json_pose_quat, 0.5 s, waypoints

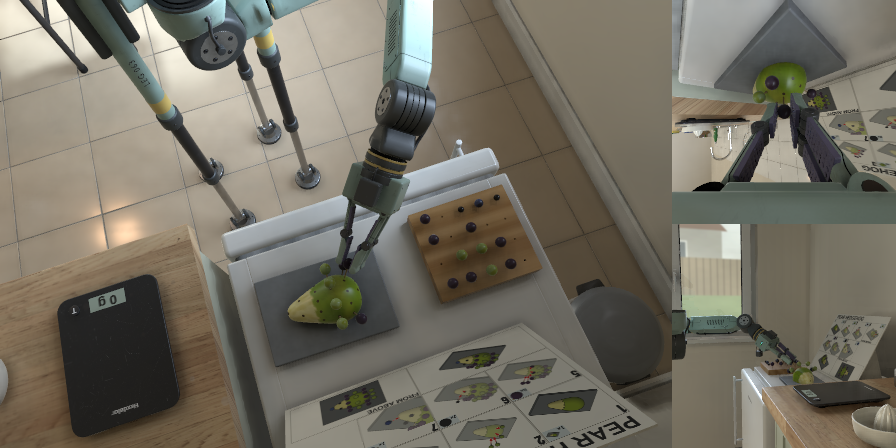R 683 -30 943, 41 -72 -56, 89 44 9, 16. Base. Camera 861 -132 1699, -30 14 -94, 59 81 -6
{"arm": {"position": [0.683, -0.030, 0.943], "rotation": [0.419, 0.483, 0.738, -0.216], "gripper": 0.016}, "base": [0.000, 0.000, 0.000]}

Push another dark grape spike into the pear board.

{"arm": {"position": [0.686, -0.031, 0.938], "rotation": [0.417, 0.485, 0.738, -0.215], "gripper": 0.012}}
